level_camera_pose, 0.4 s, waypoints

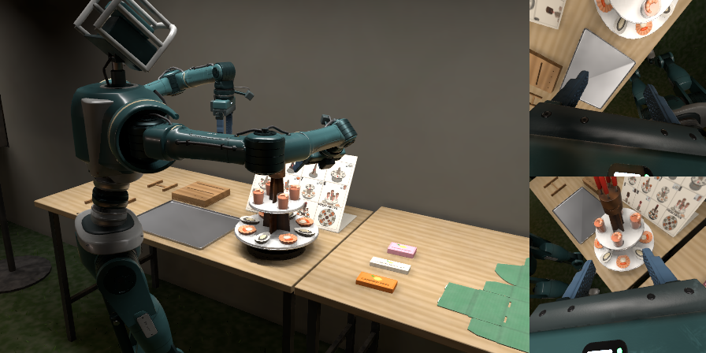R 133 434 1376, -33 65 69, 90 0 43, 75. L -134 398 1625, 0 100 0, -21 0 -98, 88. Base. Camera 1543, 0 32 95, 100 0 0
R533608594467565569590500543075 L466599656500600500479500402088 B500500500

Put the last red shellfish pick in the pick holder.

done
